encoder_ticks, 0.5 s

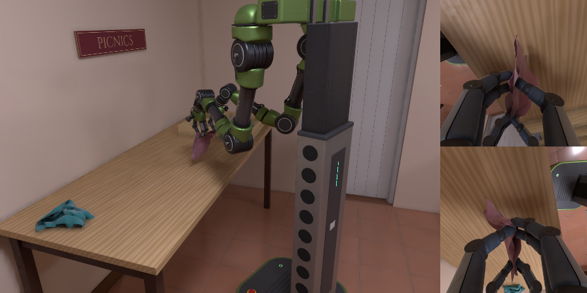R joints -19 10 111 -6 -78 -163, 555 -62 188, 4 11 -99, -100 -5 -4, 0, tips 0 -7 143, 12 7 145, -12 9 145. L joints -20 11 109 -6 -77 -164, 559 50 187, 4 -10 -99, 100 -8 5, 2, tips 0 9 144, 12 -10 145, -12 -9 145. Torso joints 708. Base. Camera -670 1197 726, 65 -68 -34, -73 -68 -3
1837,2159,3308,1976,1161,192,0,0,-7,143,12,7,145,-12,9,145,1824,2170,3291,1980,1169,182,2,0,9,144,12,-10,145,-12,-9,145,708,0,0,2048

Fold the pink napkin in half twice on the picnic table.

1843,2185,3303,1981,1140,184,0,0,3,138,12,-2,142,-12,1,142,1830,2198,3284,1988,1144,176,0,0,7,142,12,-9,144,-12,-7,145,708,0,0,2048
